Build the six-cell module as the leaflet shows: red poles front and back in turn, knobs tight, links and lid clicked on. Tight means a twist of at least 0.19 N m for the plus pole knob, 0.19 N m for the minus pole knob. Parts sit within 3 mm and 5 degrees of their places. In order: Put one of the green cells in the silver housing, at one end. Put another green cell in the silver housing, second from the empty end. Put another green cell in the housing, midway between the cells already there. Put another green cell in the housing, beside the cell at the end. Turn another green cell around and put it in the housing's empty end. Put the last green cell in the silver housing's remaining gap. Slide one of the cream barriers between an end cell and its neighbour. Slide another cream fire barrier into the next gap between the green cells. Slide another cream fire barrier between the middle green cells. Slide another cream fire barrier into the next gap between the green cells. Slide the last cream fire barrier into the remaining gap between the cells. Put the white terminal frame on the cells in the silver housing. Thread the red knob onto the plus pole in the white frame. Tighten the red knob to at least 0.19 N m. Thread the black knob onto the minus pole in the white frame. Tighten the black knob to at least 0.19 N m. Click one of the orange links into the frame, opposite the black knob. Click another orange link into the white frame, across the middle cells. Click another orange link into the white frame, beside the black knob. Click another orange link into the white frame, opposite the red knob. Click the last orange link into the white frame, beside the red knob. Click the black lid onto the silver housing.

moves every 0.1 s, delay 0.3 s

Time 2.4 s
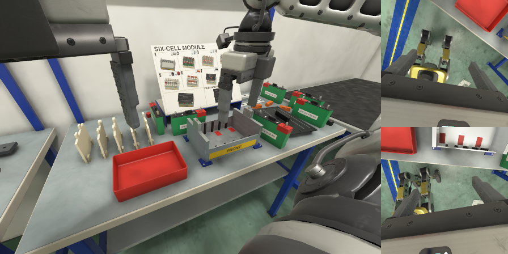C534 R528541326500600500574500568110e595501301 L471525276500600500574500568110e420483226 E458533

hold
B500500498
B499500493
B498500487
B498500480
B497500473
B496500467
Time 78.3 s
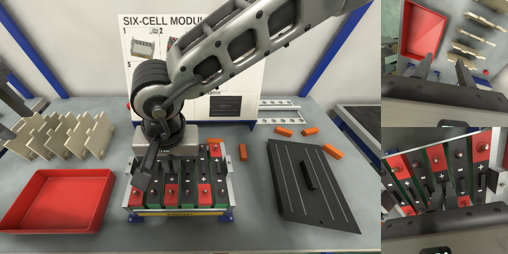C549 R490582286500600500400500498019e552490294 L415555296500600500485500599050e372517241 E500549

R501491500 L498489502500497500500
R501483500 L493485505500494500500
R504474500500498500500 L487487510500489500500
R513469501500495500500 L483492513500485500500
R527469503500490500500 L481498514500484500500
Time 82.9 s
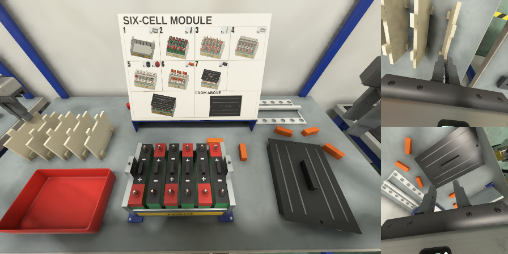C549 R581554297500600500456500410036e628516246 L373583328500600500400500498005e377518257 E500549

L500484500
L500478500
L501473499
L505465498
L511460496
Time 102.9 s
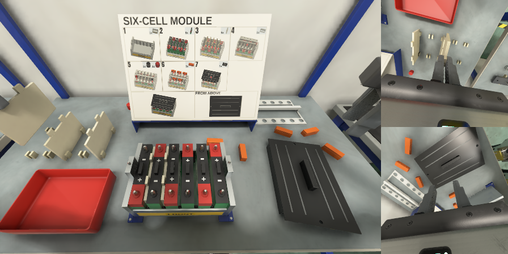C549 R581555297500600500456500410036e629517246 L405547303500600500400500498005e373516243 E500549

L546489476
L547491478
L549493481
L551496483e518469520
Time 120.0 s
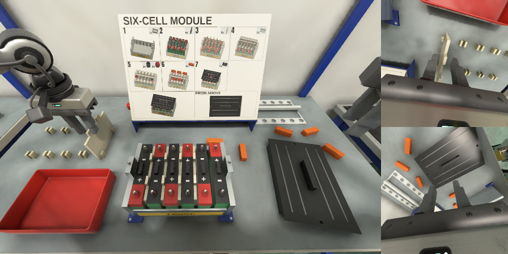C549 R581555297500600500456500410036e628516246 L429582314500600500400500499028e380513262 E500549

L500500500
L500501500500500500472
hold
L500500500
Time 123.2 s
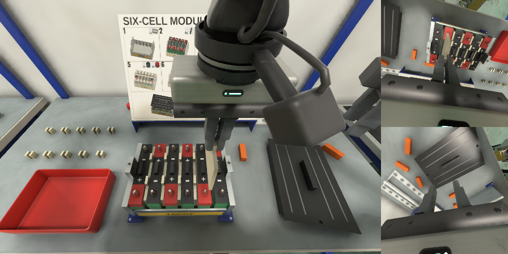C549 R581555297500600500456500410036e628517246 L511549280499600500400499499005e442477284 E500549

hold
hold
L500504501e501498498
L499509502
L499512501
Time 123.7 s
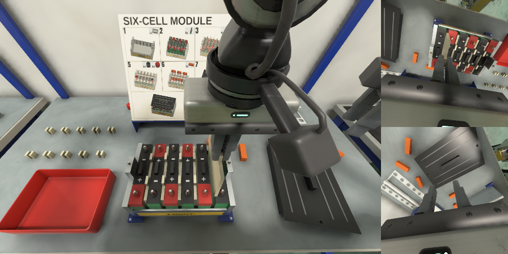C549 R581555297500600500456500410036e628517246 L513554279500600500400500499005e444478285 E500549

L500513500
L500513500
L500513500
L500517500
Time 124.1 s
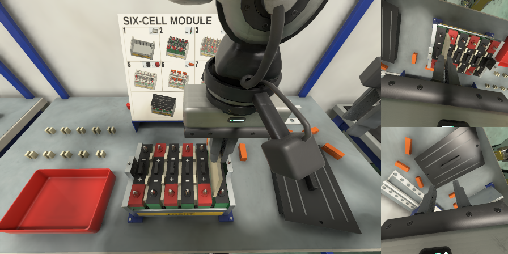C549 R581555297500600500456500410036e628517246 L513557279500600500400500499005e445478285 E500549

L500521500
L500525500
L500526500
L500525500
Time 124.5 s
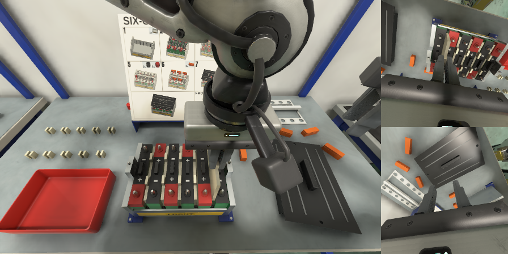C549 R581555297500600500456500410036e629517246 L513565279500600500400500499005e448481287 E500549

L500523500
L500518500
L500512500
L500508500
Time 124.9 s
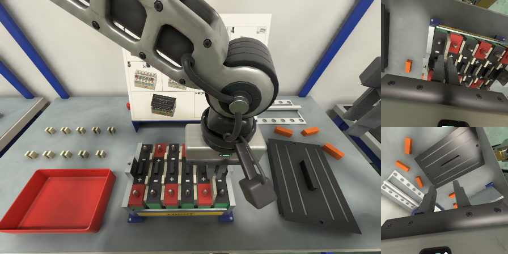C549 R581555297500600500456500410036e628517246 L513576279500600500400500499005e452485290 E500549

L500506500
hold
hold
L500501500500500500513
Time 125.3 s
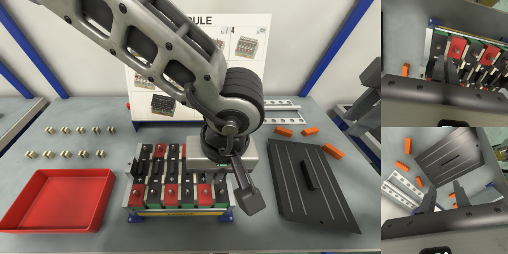C549 R581555297500600500456500410036e628517246 L513581279500600500400500499005e453487291 E500549

hold
hold
hold
R500499501 L500499500
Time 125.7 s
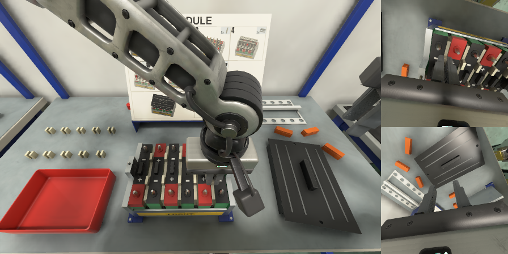C549 R581555297500600500456500410036e628517246 L513582279500600500400500499018e454487291 E500549

R500492503500499500500 L500494500
R501485508500498500500 L499487501
R502490522500497500500 L496477501500498500500
R503499535500495500500e491485521 L491470502500496500500
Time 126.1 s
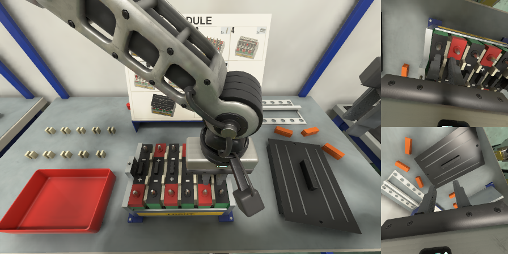C549 R581554297500600500457500410036e628516246 L513581279500600500400500499018e453487291 E500549

R503511543500492500500 L478470504500493500500
R504519546500491500500 L464473506500489500526
R504523547500490500500 L455478508500487500500
R504524547501489500500 L452484509500486500500
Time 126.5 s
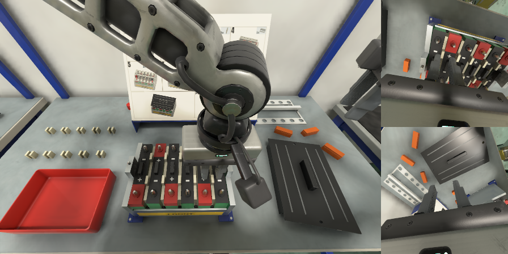C549 R582552309500600500463500407036e625511255 L509571280500600500400500494018e444481288 E500549

R504525547501489500500 L450487508500484501500
R504525547501489500500e480501531 L450488508499483501500
R504525547501489500500e477503532 L450489509499482501500
R504525546501489500500e475508532 L450489509500482501500
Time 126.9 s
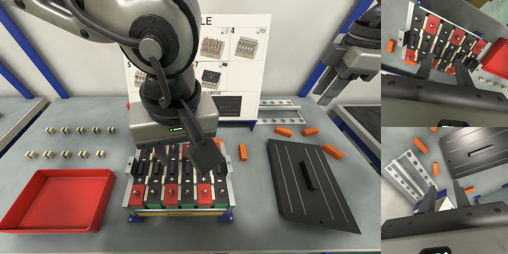C549 R583560326500600499475499403036e620510265 L493562283501600500403501477044e426479282 E500549

R504528544501490500500e473512531 L450489509500482501500
R504531541501492500500 L450489509500482501500
R503532532501494500500 L450489509500482501500
R502530523501496499500 L449489510500483501500e463533472
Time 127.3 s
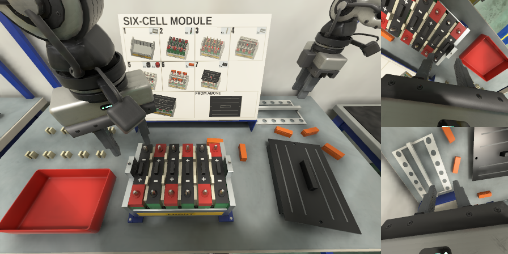C549 R585573349500600499494499400036e606514283 L468556287501600500414500449044e398483266 E500549

R502524513 L449489510500483501500e466540476
R501518506 L449490510500484501500
R501510502501500500500 L449491509500485501500
L450493509500487501500
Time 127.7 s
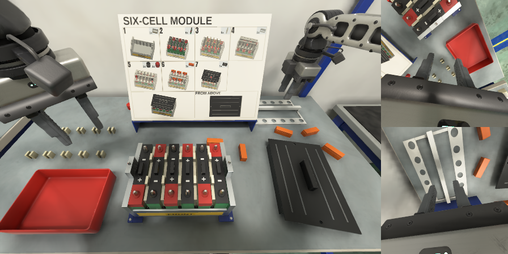C549 R586586362500600499502499400036e596521292 L446551291501600500430501428044e381497253 E500549

L454501508500489501500
L462510507500492501500
L476516505
L489517503
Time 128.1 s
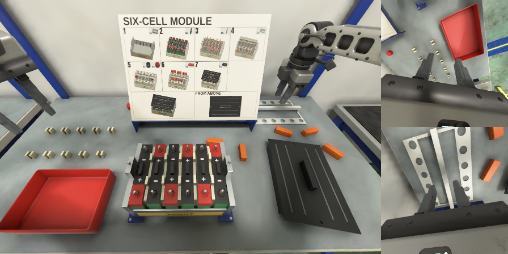C549 R586589363500600500502500400036e596523292 L427548294501600500445501416044e375508245 E500549

R500500500 L496510501
hold
hold
L500500501
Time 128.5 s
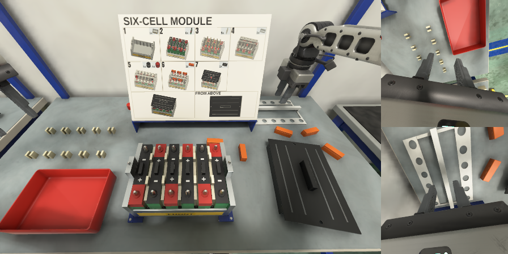C549 R586589363500600500502500400036e596523292 L415555296501600500451501413044e373516240 E500549

R500502500
R499510499
R498519498
R499523499
R499521500
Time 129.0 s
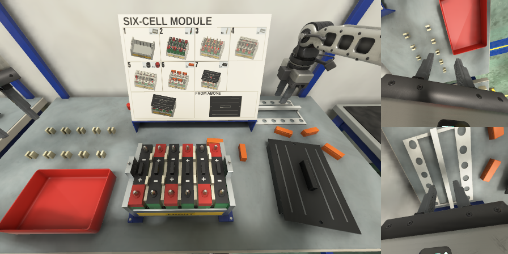C549 R586590363500600500502500400036e596523292 L415555296500600500451501413044e373516240 E500549

R500515500
R500509500
R500505500
R500503500
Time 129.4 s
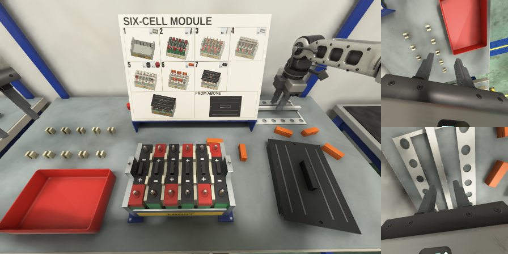C549 R585599362500600500502500400036e596527293 L415555296500600500451501413044e373516240 E500549

hold
hold
R500500500500500500464
hold
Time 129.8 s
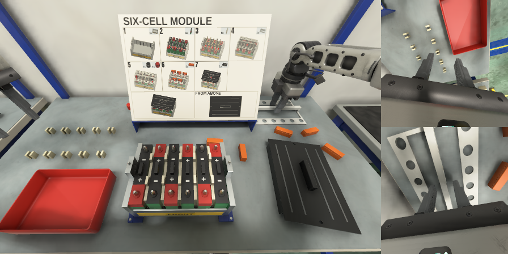C549 R586601362500600500502500400036e595529293 L415555296500600500451501413044e373516240 E500549

hold
hold
R500499500
R500493500
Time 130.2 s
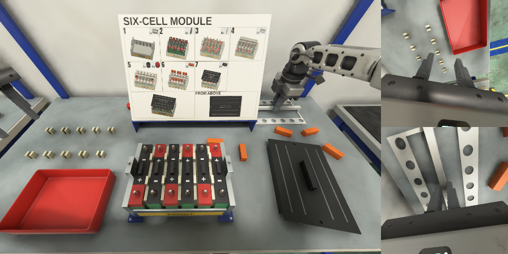C549 R586601362500600500502500400011e595529293 L415555296500600500451501413044e373516240 E500549

R501485500
R506481498
R511481494
R514482482
R515480469
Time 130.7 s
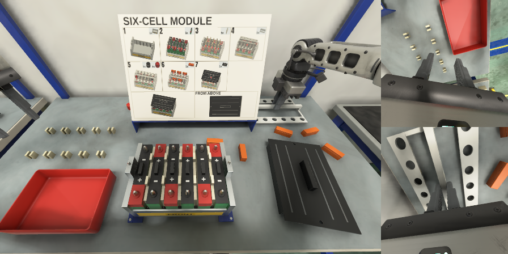C549 R586597362500600500502500400011e597526292 L415555296500600500451501413044e373516240 E500549

R510479459
R502479453
R497479451
R494478451e524490463
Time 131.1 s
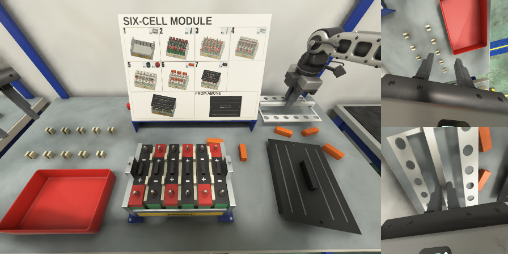C549 R592589352500600501502501400011e610520281 L415555296500600500451501413044e372516240 E500549

R487479453
R479480456
R471481460
R464483464
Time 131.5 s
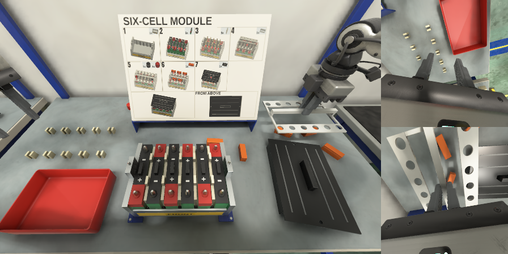C549 R591581334500600501502501400011e620517268 L415555296500600500451500413044e372516240 E500549

R459485469
R456486473
R453487476e489485516
R452488479e484480521
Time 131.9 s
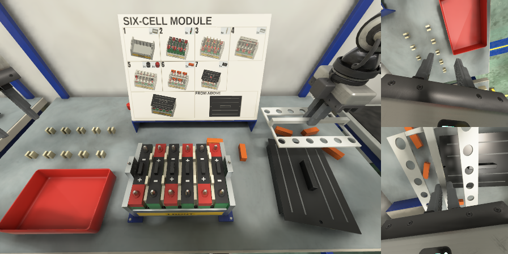C549 R577571314500600501502501400011e624515259 L415555296500600500451500413044e373516240 E500549

R450489482
R449490483
R449490484
R449491486
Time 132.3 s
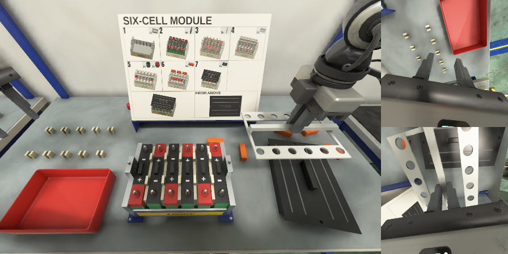C549 R557566304501600500502500400011e617507268 L415555296500600500451500413044e373516240 E500549

R448491487e460479529
R448491486e456479526
R448491486e454482523
R448492486e452484520
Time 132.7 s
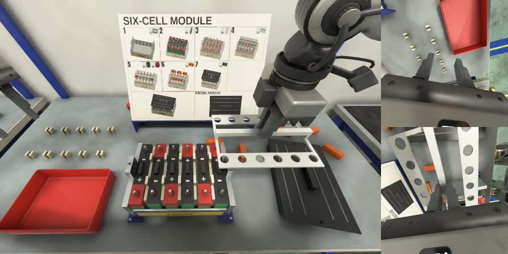C549 R534562297501600500502500400011e601499282 L415555296500600500451500413044e373516240 E500549

R449494487e450486516
R450498487
R459507489
R469514492
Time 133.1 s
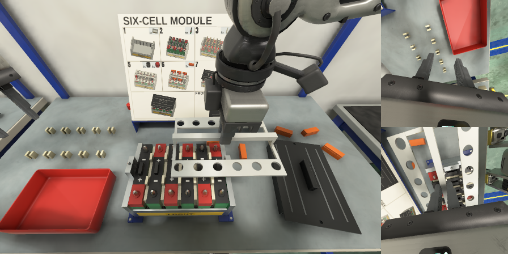C549 R512558291501600500502500400011e580491290 L415555296500600500451500413044e373516240 E500549

R482516496
R493514499
R499508499
hold
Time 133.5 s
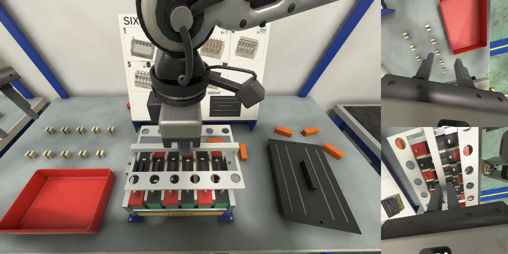C549 R497561286501600500502500400011e566491294 L415555296500600500451500413044e373516240 E500549

R500500500
hold
R500500501
R500504501
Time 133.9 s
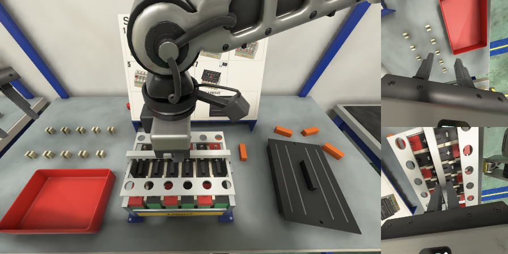C549 R495565286500600500502500400011e564493295 L415555296500600500451501413044e373516240 E500549

R501508501
R501510501
R500511501
R500511500
R500511499
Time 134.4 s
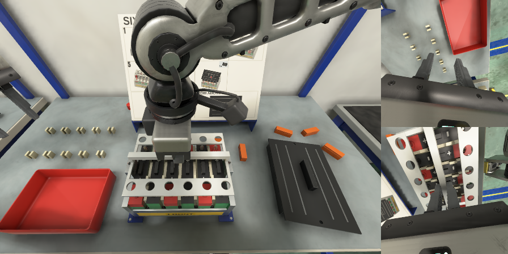C549 R495568286500600500502500400011e564493295 L415555296500600500451501413044e373516240 E500549

R500511500
R500510500
R501513500
R501517500
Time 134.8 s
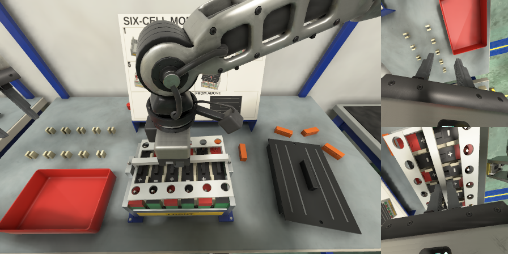C549 R495572287501600500502500400011e562496297 L415555296500600501451501413044e373516240 E500549

R501519500
R501518500e495504502
Re496504502
hold
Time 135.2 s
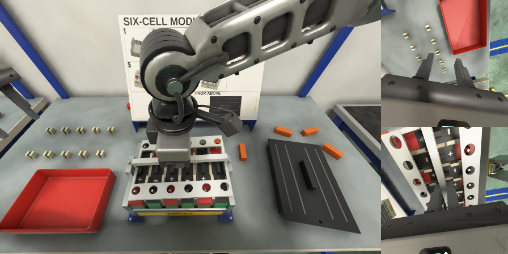C549 R494574287500600501502501400012e563497297 L415555296500600501451501413044e372516240 E500549

hold
hold
R502506500
R502505500
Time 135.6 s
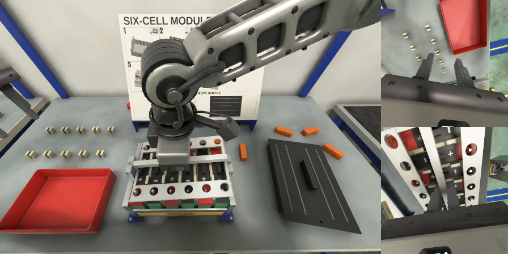C549 R494576287500600500502500400011e562497298 L415555296500600500451501413044e373516240 E500549

R503505501
R503505502
R502505500
R502505498
hold
R503505499500501500500
R503505500
R502505501
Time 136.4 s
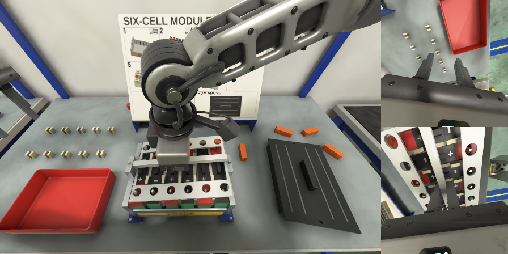C549 R494576286500600500502500400011e562497297 L415555296500600500451501413044e373516240 E500549

hold
R502506500
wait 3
R503505500
R503505502500500500500
R503505502500499500500
R502505500
R502505498
R503505497500501499500
R503504498
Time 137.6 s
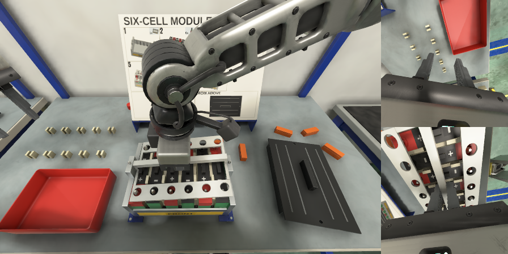C549 R494576287499600500502500400011e562497298 L415555296500600501451501413044e373516240 E500549

R502505501499501499500
R501505503
R502506502
R503506501500500500500
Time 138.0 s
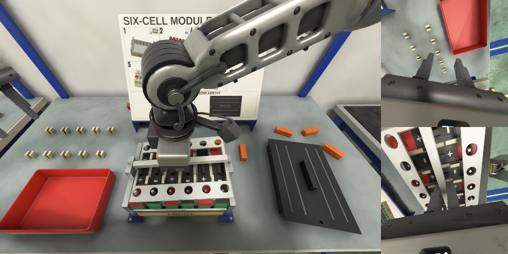C549 R494576286499600501501501400011e562497297 L415555296500600500451501413044e373516240 E500549

R502503500
hold
R502501499500500498500
hold
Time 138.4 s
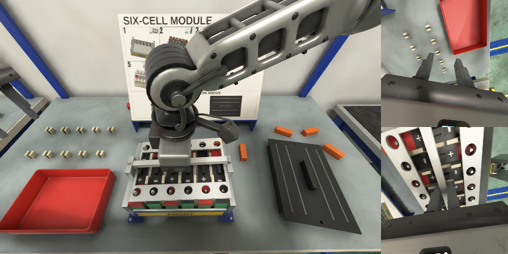C549 R494577287498600500501500400011e562498298 L415555296500600500451501413044e373516240 E500549

hold
R501502499500500501500
R500502499500500503500
R499501499500500504500
R499501500500500505500
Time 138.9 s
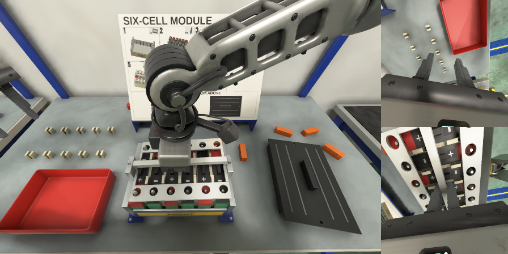C549 R494577286499600500501500400011e562498298 L415555296500600500451501413044e373516240 E500549

R499500500500500504500
R499500500500500503500
R500501500
R500503500
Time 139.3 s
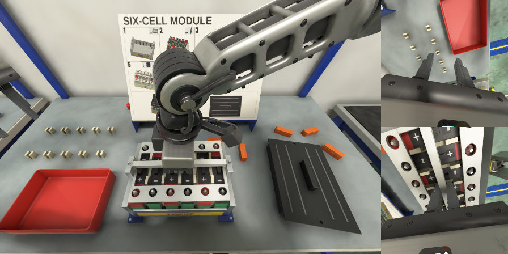C549 R494578286492600500501500400011e566500298 L415555296500600500451501413044e373516240 E500549

R500504500
R500504500
R500503500
R500502500
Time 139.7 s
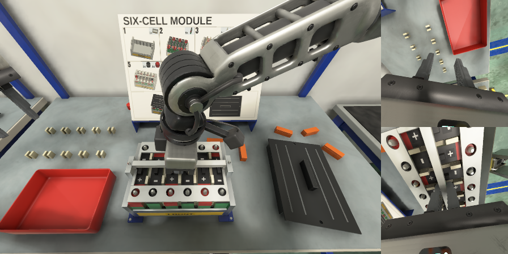C549 R494579286490599500501500400011e566500298 L415555296500600500451501413044e373516240 E500549

R500502500
hold
hold
R500500500500500500500
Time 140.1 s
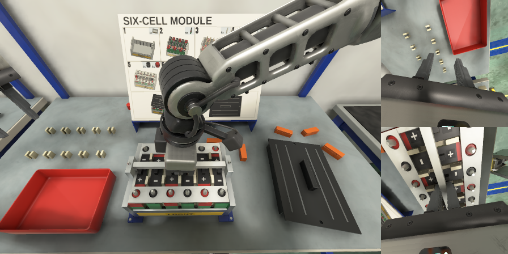C549 R494580286490600500501500400011e566501298 L415555296500600500451501413044e373516240 E500549

hold
hold
hold
R500500500500500500510
R500500500500500500506
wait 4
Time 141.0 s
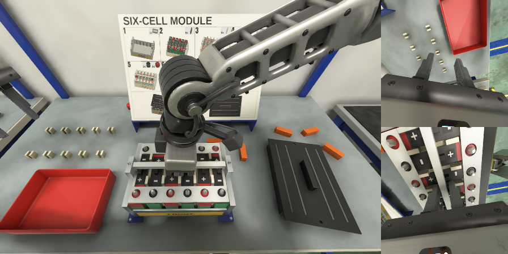C549 R494580286490600500501500400017e566501298 L415555296500600500451501413044e373516240 E500549

R500498500 L500497501
R500493500 L501489504
R500486500 L504486511
R501478500 L508492524
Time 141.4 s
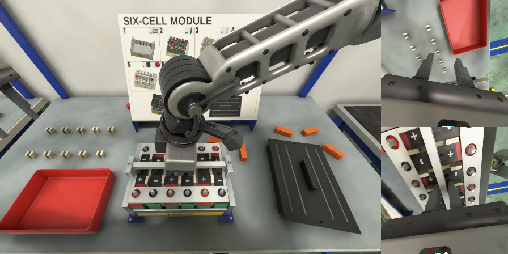C549 R494580286490600500501500400017e566501298 L415555296500600500451501413044e373516240 E500549

R506471501500498500500 L510501535
R518468503500493500500 L512512541
R530470504500489499527 L514519544e519481535
R540476504500486498500 L514522545
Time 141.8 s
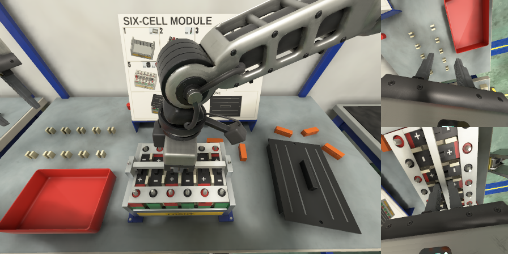C549 R494572286490600500502500400017e569497296 L418550304500600500451500413044e376508249 E500549

R546483505500484498500 L513523544
R547488505500483498500 L513524544
R546490505500483498500e541508478 L514524544
R544491505500483498500 L514523544
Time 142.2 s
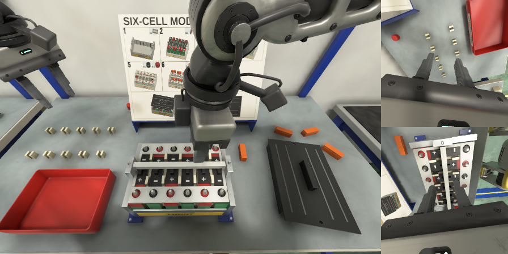C549 R509560288492600499520501402044e588496290 L423559323500600500451500413044e385502265 E500549

R543492505500483498500 L513523544
R543492506501482498500 L513524544
R543491506501482498500 L513526543
R543491505501483498500 L512528541
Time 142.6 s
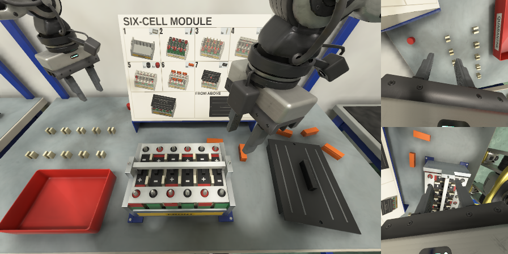C549 R526556290494600498541500409044e601500282 L428568340500600500451500413044e394503277 E500549

R544491505501483498500e524512470 L510530536
R546491506501483498500e522512469 L508530527
R547491506501483498500e521515469 L505527518
R549493506501484498500e517515470 L502522510
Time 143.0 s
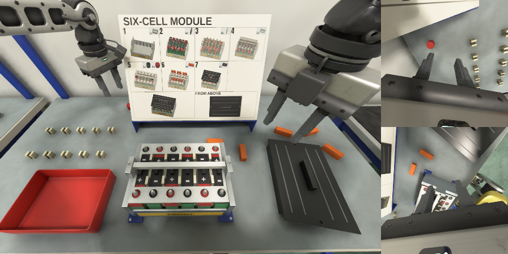C549 R545552292496600498564501423044e615506270 L434579359500600500451500413044e410511292 E500549

R547497506501486498500 L500515504
R541505506501490499500 L500507501
R531513505501494499500
R518517503500497499500
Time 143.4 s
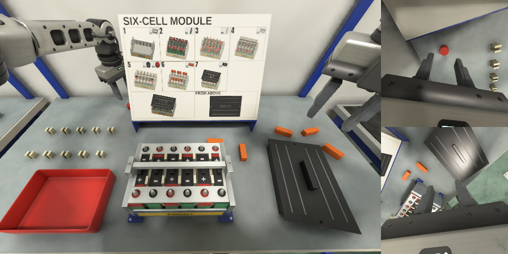C549 R569548295499600499583500444044e626514253 L437591367500600500451500413044e421522299 E500549

R507514501
R502507500
hold
hold
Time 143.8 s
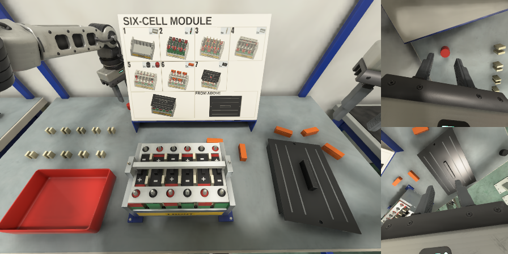C549 R580554297500600499587500452044e628519247 L437592368500600500451500413044e420522299 E500549

L500509499
L500519499
L499523499
L500519500
